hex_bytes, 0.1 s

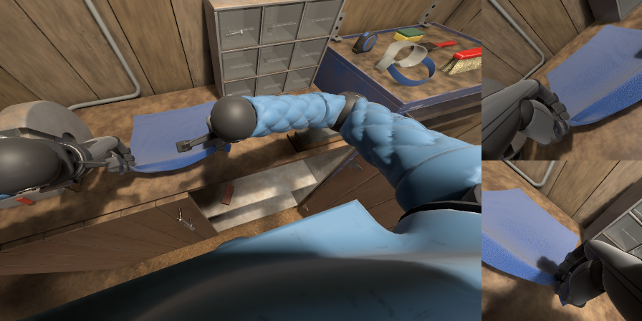R -60 370 287, -1 100 2, -29 -2 96, 1, tips 18 42 121, 25 60 124, 6 59 124, -13 56 121. L -300 370 213, 0 100 2, 29 2 -96, 0, tips 18 -42 121, 24 -58 124, 6 -57 123, -13 -54 121. Camera 1285, 0 85 53, 100 0 0

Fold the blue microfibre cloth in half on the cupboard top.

80278973586E7FC801FFF8008008008008008008008008008008008008048747337957FB7FFFE7800800800800800800800800800800800800
